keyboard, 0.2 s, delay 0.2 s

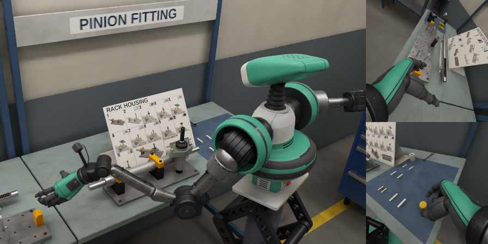R 506 1036 1789, -39 79 -48, -78 0 62, 23, tips 15 20 125, 15 73 125, 6 44 74, -10 40 66, -21 39 59. L -390 928 1140, -67 48 57, 49 -30 82, 96, tips 15 12 123, 21 -106 124, 4 -106 125, -13 -107 122, -28 -104 102. Base. Camera 1091, 4 49 87, 100 -8 0

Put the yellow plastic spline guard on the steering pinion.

R> f7 s1 x1
